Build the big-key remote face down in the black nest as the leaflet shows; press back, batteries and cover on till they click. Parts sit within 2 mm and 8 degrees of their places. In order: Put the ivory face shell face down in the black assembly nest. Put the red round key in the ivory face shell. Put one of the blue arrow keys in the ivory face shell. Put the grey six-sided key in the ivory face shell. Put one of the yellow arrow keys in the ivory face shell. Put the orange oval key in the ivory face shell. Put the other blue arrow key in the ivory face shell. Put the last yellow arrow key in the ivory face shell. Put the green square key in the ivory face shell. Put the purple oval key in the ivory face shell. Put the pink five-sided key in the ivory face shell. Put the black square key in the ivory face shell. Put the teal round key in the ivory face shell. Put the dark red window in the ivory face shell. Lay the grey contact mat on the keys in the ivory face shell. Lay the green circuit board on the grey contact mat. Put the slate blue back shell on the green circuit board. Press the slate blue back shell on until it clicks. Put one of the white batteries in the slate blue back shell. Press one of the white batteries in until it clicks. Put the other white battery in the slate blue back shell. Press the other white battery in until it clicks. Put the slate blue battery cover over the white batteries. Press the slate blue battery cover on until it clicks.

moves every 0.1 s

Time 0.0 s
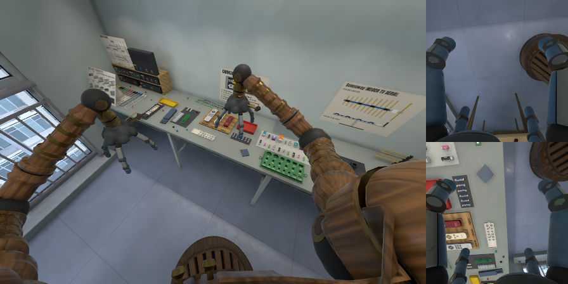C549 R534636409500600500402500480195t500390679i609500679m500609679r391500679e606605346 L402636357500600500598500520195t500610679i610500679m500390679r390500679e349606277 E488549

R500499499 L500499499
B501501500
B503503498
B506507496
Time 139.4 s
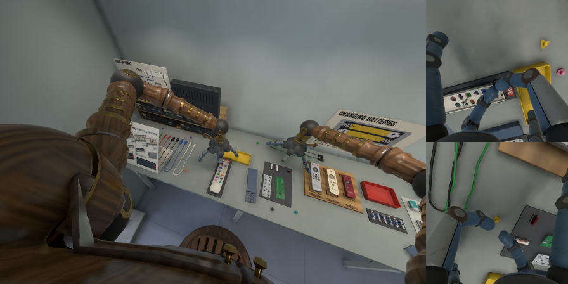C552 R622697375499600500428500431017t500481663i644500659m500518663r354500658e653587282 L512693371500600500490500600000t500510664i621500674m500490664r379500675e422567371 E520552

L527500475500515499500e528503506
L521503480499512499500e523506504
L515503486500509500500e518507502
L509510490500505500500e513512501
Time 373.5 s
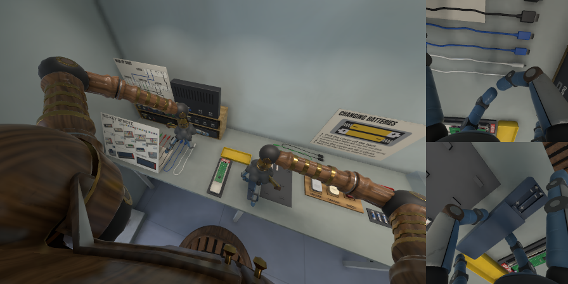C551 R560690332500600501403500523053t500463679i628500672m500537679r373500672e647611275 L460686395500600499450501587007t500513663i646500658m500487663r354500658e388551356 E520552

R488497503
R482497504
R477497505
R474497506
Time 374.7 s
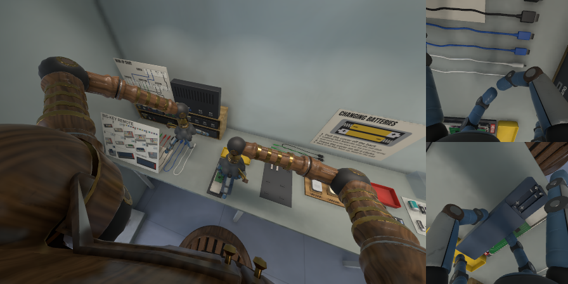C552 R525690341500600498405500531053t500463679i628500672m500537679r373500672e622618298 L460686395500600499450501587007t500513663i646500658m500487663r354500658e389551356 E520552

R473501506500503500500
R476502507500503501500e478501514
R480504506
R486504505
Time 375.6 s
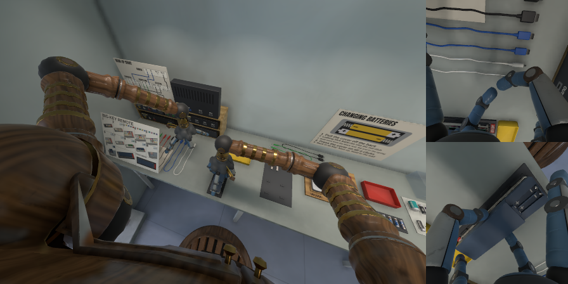C552 R513692345499600498406500534053t500463679i628500672m500537679r373500672e610619305 L460686395500600499450501587007t500513663i646500658m500487663r354500658e389551356 E520552

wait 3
R501499498
hold
R501499499
hold
hold
R501500499
R501502499499501500500
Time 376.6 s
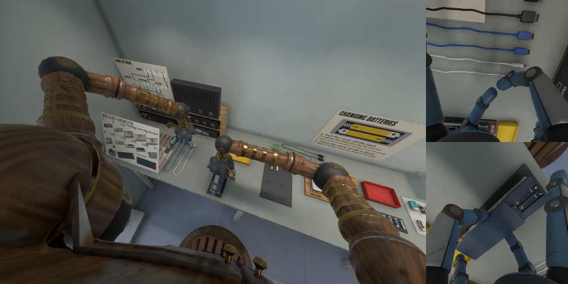C552 R513692344499600498406500534053t500463679i628500672m500537679r373500672e610619305 L460686395500600499450501587007t500513663i646500658m500487663r354500658e389551356 E520552

R501502499
R500502499500500500500
R500502499
hold
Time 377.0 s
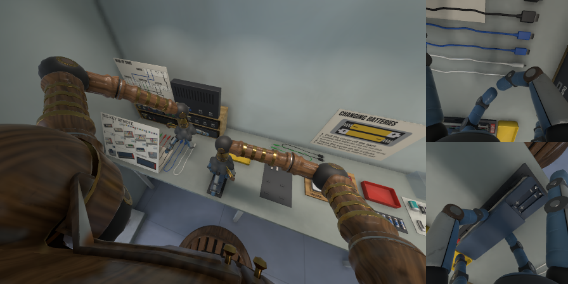C552 R513694345499600497406500534053t500463679i628500672m500537679r373500672e609620305 L460686395500600499450501587007t500513663i646500658m500487663r354500658e389551356 E520552

R501500499
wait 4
R500500499
R500501499
R500501498
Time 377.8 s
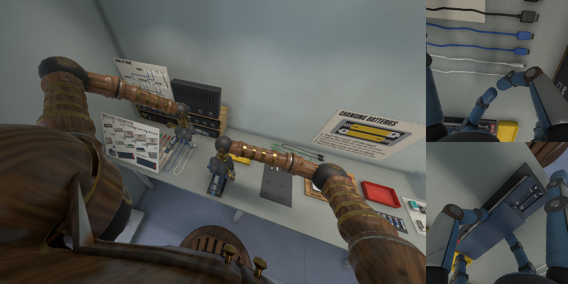C552 R513694345499600497406500534053t500463679i628500672m500537679r373500672e609620305 L460686395500600499450501587007t500513663i646500658m500487663r354500658e389551356 E520552

R500501498
R501501499
R501501499
R501501499
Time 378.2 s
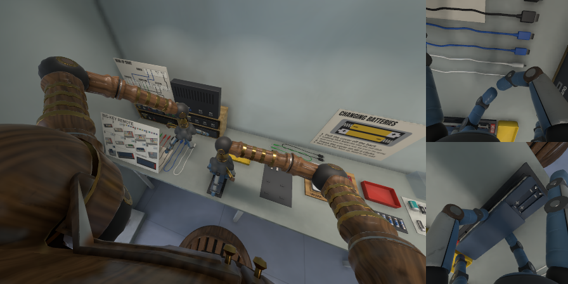C552 R513695345499600497406500534053t500463679i628500672m500537679r373500672e609620304 L460686395500600499450501587007t500513663i646500658m500487663r354500658e389551356 E520552

hold
hold
hold
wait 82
R500500499
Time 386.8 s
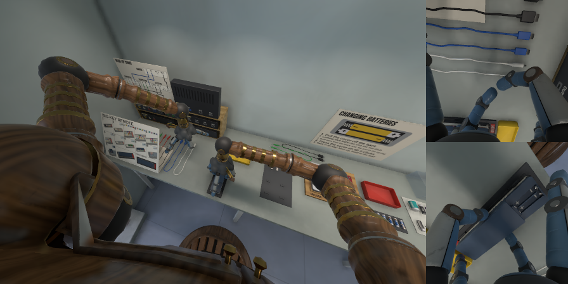C552 R513695345499600497406500534053t500463679i628500672m500537679r373500672e609621304 L460686395500600499450501587007t500513663i646500658m500487663r354500658e389551356 E520552

R500501498
R500501498
hold
R500500499
R500501499
hold
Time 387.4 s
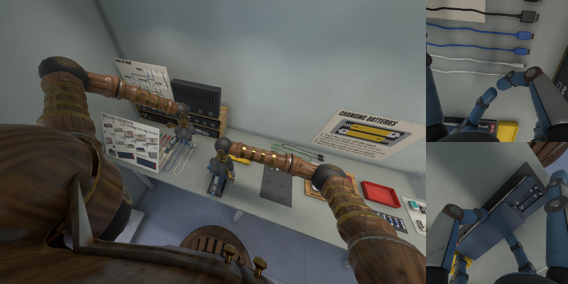C552 R513696345499600497406500534053t500463679i628500672m500536679r373500672e609621304 L460686395500600499450501587007t500513663i646500658m500487663r354500658e389551356 E520552

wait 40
Rt500504498i503500498m500495498
Rt500501500i501500499m500498500r499500499
R500499499t500499500i501500500m500501500r499500500
Rt500499500m500501500r499500500
Rt500498500i502500499m500502500
Rt500498500m500503500
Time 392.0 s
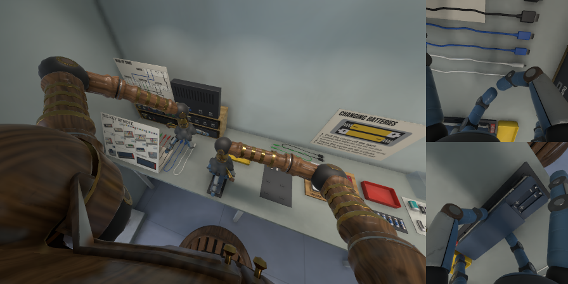C552 R513696345499600497406500534057t500461679i627500672m500538679r372500672e609621304 L460686395500600499450501587007t500513663i646500658m500487663r354500658e389551356 E520552

Rt500496500m500504500
Ri501500499r498500499
Ri509500493r491500494
Ri510500492r489500492
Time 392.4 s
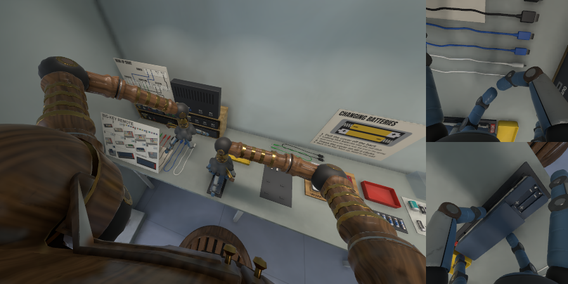C552 R513696345499600497406500534064t500458679i629500671m500542679r371500671e609621304 L460686395500600499450501587007t500513663i646500658m500487663r354500658e389551356 E520552

R501497499i513500491m500501500r492500494
R501494499i511500491r488500491
R501491499502500500500i509500493
R501489498503500499500i506500495m500499500r491500493
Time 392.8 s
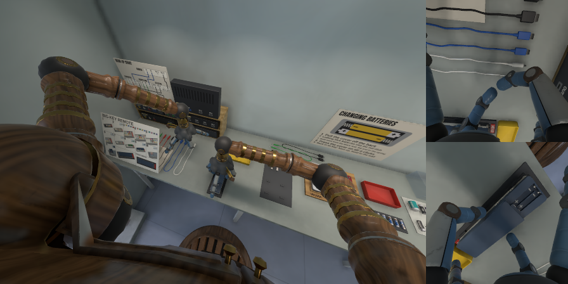C552 R513694345499600498406499534065t500458679i643500660m500542679r359500661e609620304 L460686395500600499450501587007t500513663i646500658m500487663r354500658e389551356 E520552

R501489498t500504499i501500499m500494498r497500497
R500490499t500502500i500500499m500498500r498500498
R500493499t500505500i501500499m500496500
R500496499t500504500m500497501
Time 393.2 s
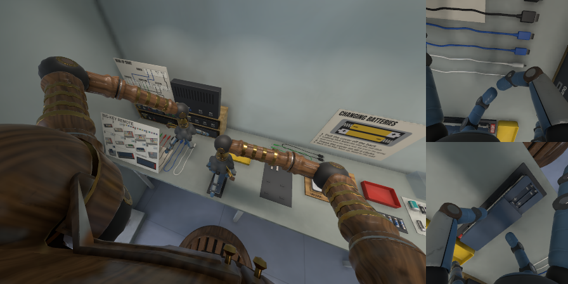C552 R513690345500600500406500534059t500460679i641500662m500539678r358500661e610619305 L460686395500600499450501587007t500513663i646500658m500487663r354500658e389551356 E520552

Rt500504500m500496500
Rt500505500m500495500
Rt500507500m500493500
Rt500511500m500489500
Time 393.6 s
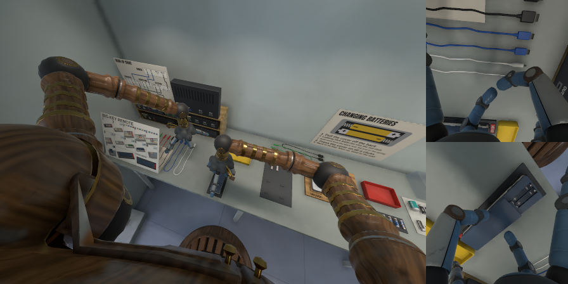C552 R513690345500600500406500534047t500467679i644500660m500534679r358500661e610619305 L460686395500600499450501587007t500513663i646500658m500487663r354500658e389551356 E520552

Rt500503499i502500498m500495498r496500497
Rt500509496i499500501m500486494r499500499
Rt500503500i502500498m500497500r496500497
Rt500503499m500496499r499500498
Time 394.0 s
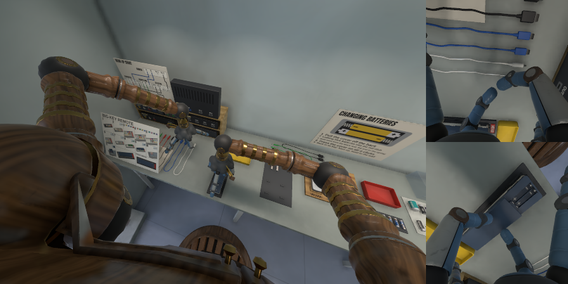C552 R513690345500600500406500534026t500476676i643500661m500522675r356500660e610619305 L460686395500600499450501587007t500513663i646500658m500487663r354500658e389551356 E520552

Rt500507497i499500500m500490495r503500502
Rt500500502i503500497m500500502r499500499
Rt500503499i502500498m500495498r497500498
Rt500495503i506500494m500508505r493500494
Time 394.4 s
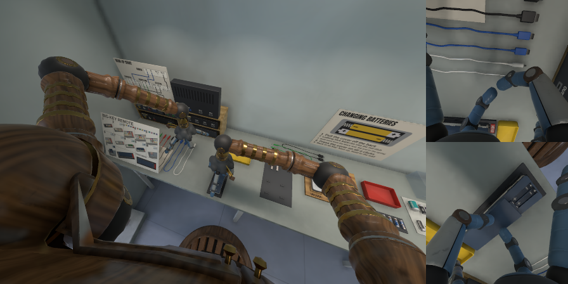C552 R513690345500600500406500534022t500478677i640500663m500520676r359500662e610619305 L460686395500600499450501587007t500513663i646500658m500487663r354500658e389551356 E520552

Rt500501500i505500495m500500501r496500496
Rt500506498i502500498m500493497r501500501
R501500498t500502501i506500495m500499501r499500499
Rt500502502m500499502
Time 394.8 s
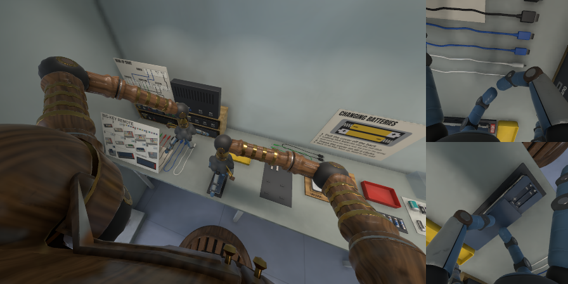C552 R513690345500600500406500534015t500482676i640500663m500517675r355500659e610619305 L460686395500600499450501587007t500513663i646500658m500487663r354500658e389551356 E520552

Rt500500503
Rt500502499i503500497m500497499
Rt500511494i497500502m500484491r501500501
Rt500503498i500500499m500496498r498500498
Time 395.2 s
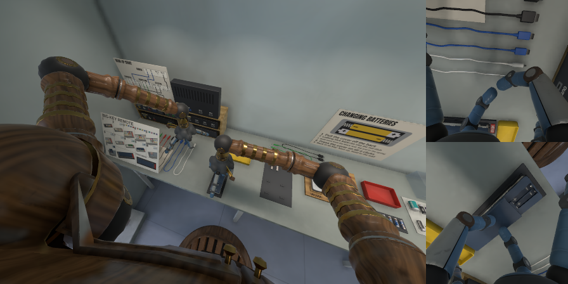C552 R513690344500600500406500534011t500484677i645500659m500515676r357500660e610619305 L460686395500600499450501587007t500513663i646500658m500487663r354500658e389551356 E520552

R501501499t500507497i496500503m500491496r501500500
R501502499t500509495i493500505m500489493r504500503
R500503499t500511493m500485490r507500506
R500504499t500492505i504500497m500510506r497500497
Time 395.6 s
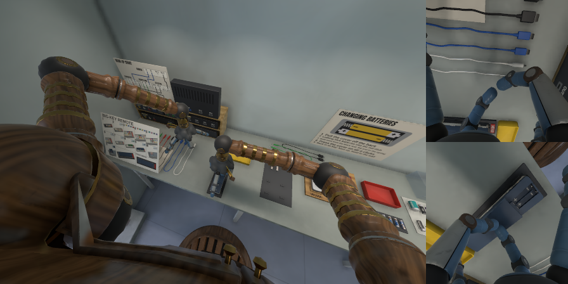C552 R513691345500600500406500534000t500491673i638500663m500506672r364500666e610619305 L460686395500600499450501587007t500513663i646500658m500487663r354500658e389551356 E520552

R500504499i508500494r493500494
R501503499
R501503498t500494503m500506503r493500494e499498502
R501505498t500494503m500506503
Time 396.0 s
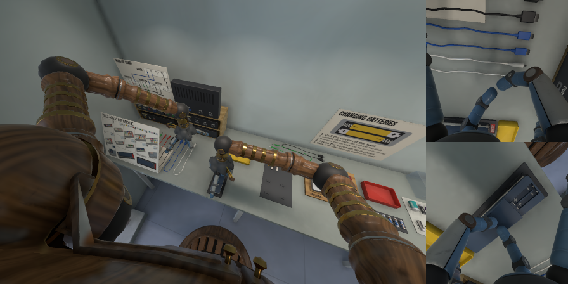C551 R513692345500600500406500534006t500487676i646500658m500513676r357500660e610619305 L460686395500600499450501587007t500513663i646500658m500487663r354500658e389551356 E520552

R501506499t500492504m500507504
R501507499m500508504
R501508499t500490505m500509505
R501509498t500489505m500510505
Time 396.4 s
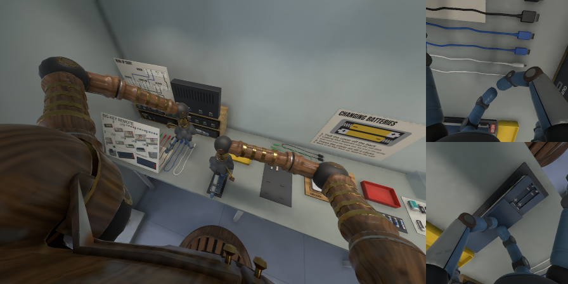C551 R513692345500600500406500534006t500487676i646500658m500513676r354500658e610619306 L460686396500600499450501587007t500513663i646500658m500487663r354500658e389551357 E520552

R501510498t500488506m500511506
Rt500487506m500512506
Rt500487507m500514507
Rt500486507m500515507
Rt500485508m500516508
Rt500483508m500517508
Rm500518508
Rt500481509m500519509
Rt500480509m500520509
Rt500479509m500521509
R501510498m500522510
Rt500479509m500523510
Rt500478509m500524510
hold
Rt500478509m500525510
Rm500525510
R502511498t500479509m500526510
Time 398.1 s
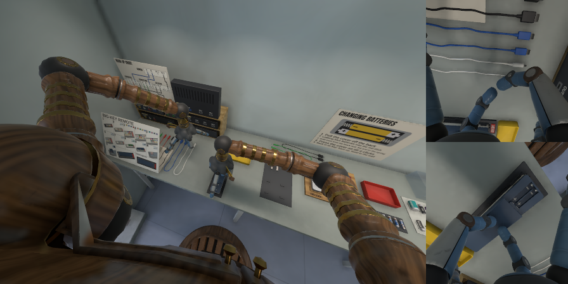C551 R513692346499600500406499534012t500484677i646500658m500516678r354500658e610619306 L460686396500600499450501587007t500513663i646500658m500487663r354500658e389551357 E520552

hold
Rt500479509m500526510
Rm500527510
Rt500479509
hold
Rm499527510
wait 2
Rm499527510
Rt500481508
hold
R502510498
R502508498
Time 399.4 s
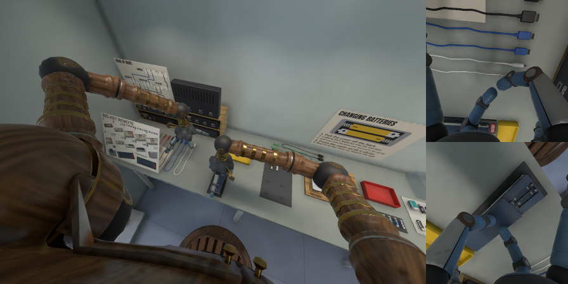C551 R513691346499600500406499534016t500482679i646500658m500518679r354500658e610619306 L460686396500600499450501587007t500513663i646500658m500487663r354500658e389551357 E520552

R501506498t500483507
R501504498
R501502498t500488505m499522507
R501501498t500492503m499519506
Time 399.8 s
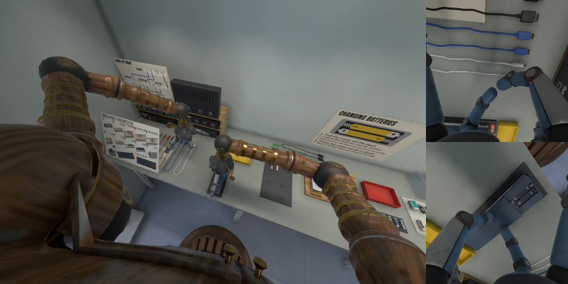C551 R513690345500600500406500534035t500472684i646500658m500527683r354500658e610618306 L460686395500600499450501587007t500513663i646500658m500487663r354500658e389551356 E520552

R500501498t500500499m499514504
R500500498t500508497m499509503
R499500498t500510496m500506502
Rt500510496m501490496
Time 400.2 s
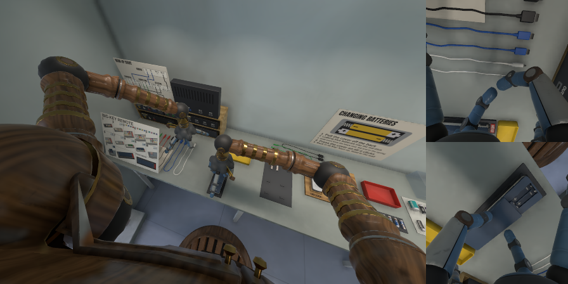C552 R513690345500600500406500534042t500475682i646500658m499537687r354500658e610618306 L460686395500600499450501587007t500513663i646500658m500487663r354500658e389551356 E520552

Rt500507497m501483493
Rt500504498m501483493
hold
R501499499m500495498
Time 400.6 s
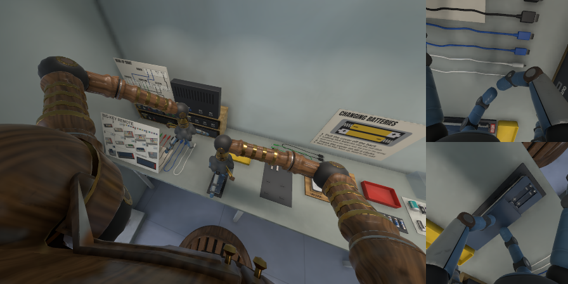C552 R513690344500600500406500534018t500482679i646500658m500520680r354500658e610618306 L460686395500600499450501587007t500513663i646500658m500487663r354500658e389550356 E520552

Rt500498501m500499500
Rt500482506m500517505
Rt500450509m500549508
Rt500433505m500568505
